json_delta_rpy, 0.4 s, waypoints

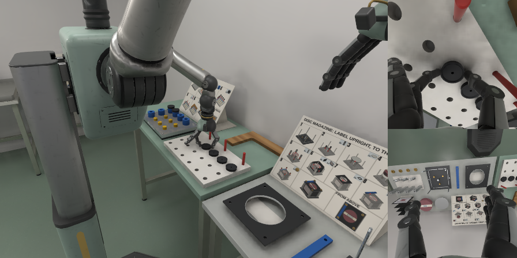R 402 -539 498, 0 0 -100, 0 100 0, 126, tips 0 -75 145, 23 74 147, 0 74 147, -23 74 147. L 503 133 19, 0 0 -100, 71 -71 0, 44, tips 0 32 145, 23 -98 133, 0 -30 146, -23 -99 133. Base. Camera -68 -729 622, 45 77 -45, 87 -50 1

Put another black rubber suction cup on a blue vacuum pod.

{"right": {"position": {"x": -0.1, "y": 0.6, "z": 0.5}, "rotation": {"roll": -0.1, "pitch": -0.1, "yaw": 0.0}}, "left": {"position": {"x": 1.3, "y": 22.3, "z": 40.0}, "rotation": {"roll": 0.6, "pitch": 0.5, "yaw": 0.1}, "grip": 0.23, "thumb": {"thumb_x": 0.0, "thumb_y": -15.4, "thumb_z": -4.0}, "index": {"index_x": 0.0, "index_y": 9.2, "index_z": 6.5}, "middle": {"middle_x": 0.0, "middle_y": 23.4, "middle_z": -7.0}, "ring": {"ring_x": 0.0, "ring_y": 8.7, "ring_z": 6.2}}, "base": {"forward": 0.0, "left": 0.5, "turn_left": 0.0}}
